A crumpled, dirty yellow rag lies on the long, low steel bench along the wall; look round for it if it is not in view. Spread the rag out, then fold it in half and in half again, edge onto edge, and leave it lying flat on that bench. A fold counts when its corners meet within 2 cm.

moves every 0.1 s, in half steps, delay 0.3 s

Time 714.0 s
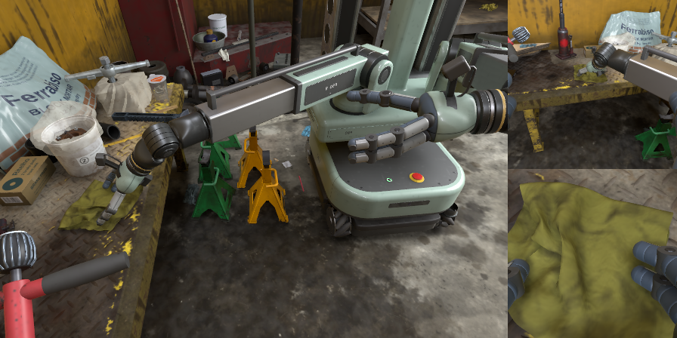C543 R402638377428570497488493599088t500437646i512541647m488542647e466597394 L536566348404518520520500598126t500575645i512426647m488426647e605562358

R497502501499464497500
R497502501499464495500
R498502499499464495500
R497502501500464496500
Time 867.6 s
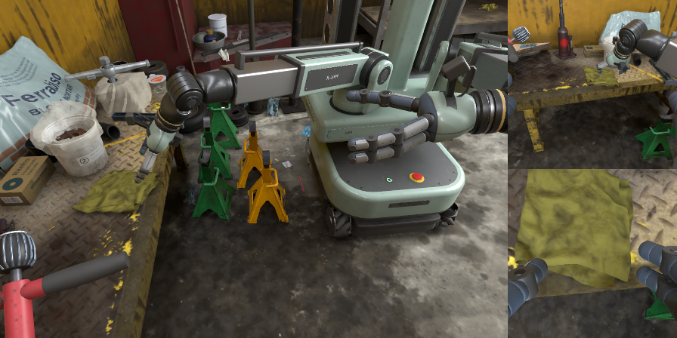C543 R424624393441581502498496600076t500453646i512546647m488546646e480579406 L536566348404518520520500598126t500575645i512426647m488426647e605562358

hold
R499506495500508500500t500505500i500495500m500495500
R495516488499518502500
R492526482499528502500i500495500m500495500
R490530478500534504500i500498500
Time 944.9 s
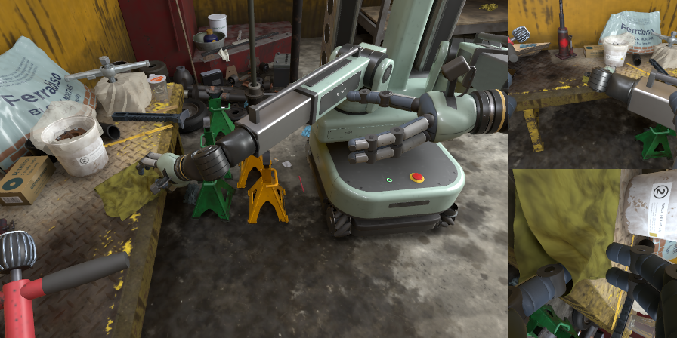C543 R426634392423550540455413523022t500480645i512520647m488519646e491603386 L536566348404518520520500598126t500575645i512426647m488426647e605562358

R551492484
R553486485
R541484489
hold
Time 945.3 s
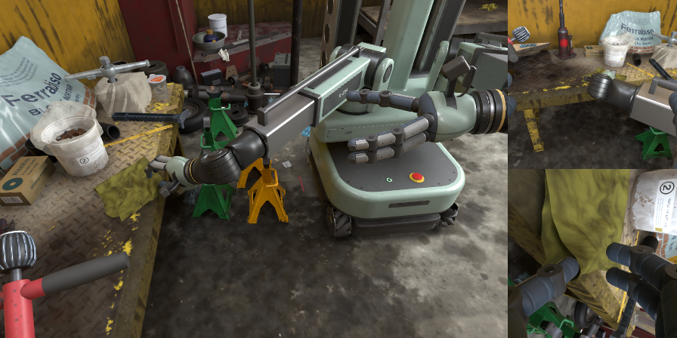C543 R432635391423550540456413523022t500480645i512520647m488519646e496604385 L536566348404518520520500598126t500575645i512426647m488426647e605562358

R508494498
hold
hold
hold
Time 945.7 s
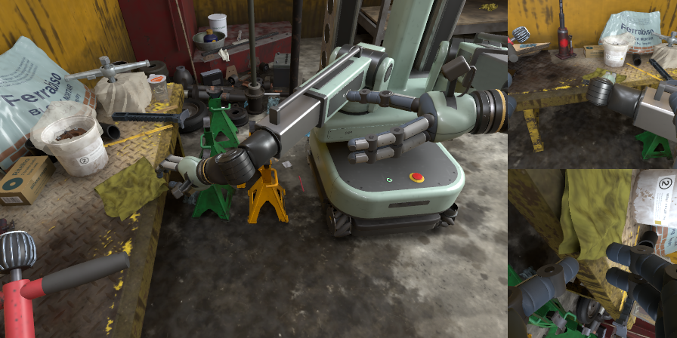C543 R439633389423550540456413523022t500480645i512520647m488519646e502603384 L536566348404518520520500598126t500575645i512426647m488426647e605562358

R494484499487506502500t500488500i500512500m500512500
R486470496474514505500t500480500i500520500m500521500
R477454496459524506500m500519500
R473446496451530508500t500489500
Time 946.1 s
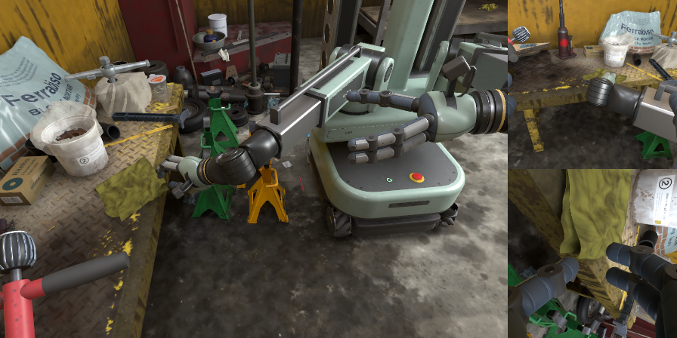C543 R439633389423550540456414523023t500480645i512520647m488519646e502602383 L536566348404518520520500598126t500575645i512426647m488426647e605562358

R468444495443534511500
R466444494437538512500
R464450495435540513500
R464458495433542512500
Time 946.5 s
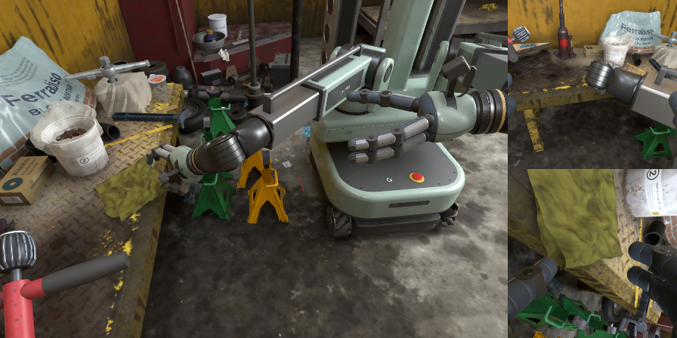C543 R436626388427556538464420548061t500461646i512538647m488538646e498595383 L536566348404518520520500598126t500575645i512426647m488426647e605562358

R464468495432542513500
R464476495435540513500
R465486496437538512500
R468492495442536512500
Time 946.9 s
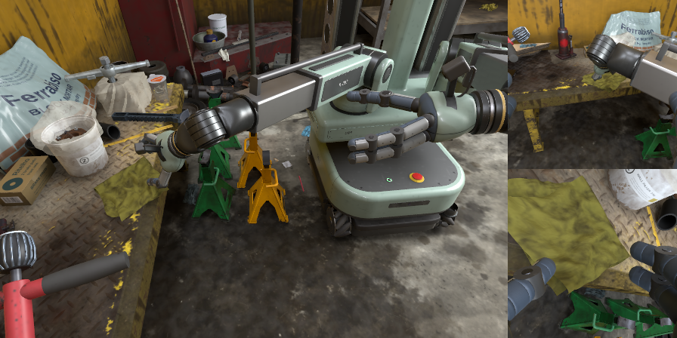C543 R430619387431565532484443581062t500460646i512539647m488539646e490584385 L536566348404518520520500598126t500575645i512426647m488426647e605562358

R473496496448532509500
R477500496458526508500
R485500498471516506500
hold
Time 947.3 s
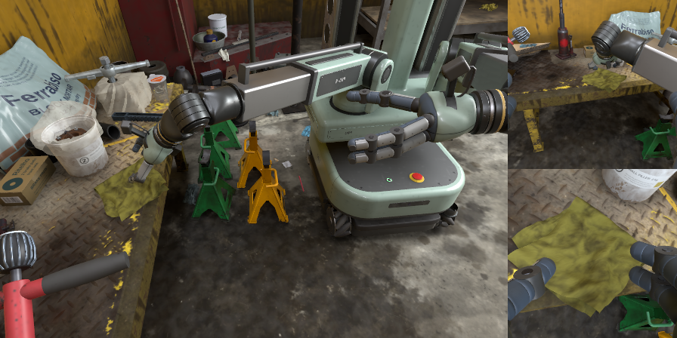C543 R424617385432570522507476597062t500460646i512539647m488539646e484579388 L536566348404518520520500598126t500575645i512426647m488426647e605562358

hold
hold
hold
R484508512502488501500
